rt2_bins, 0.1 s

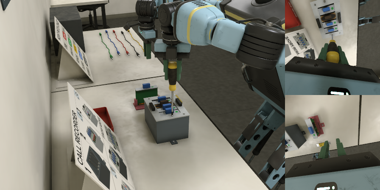R 464 -289 200, 0 0 -100, 1 -100 0, 24. L 477 82 262, -1 1 -100, -90 43 1, 29. Base. Camera 794 965 702, -20 -85 -48, -97 25 -4

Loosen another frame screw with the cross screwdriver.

0 128 128 128 128 128 128 199 128 128 129 128 128 128 255 128 128 128
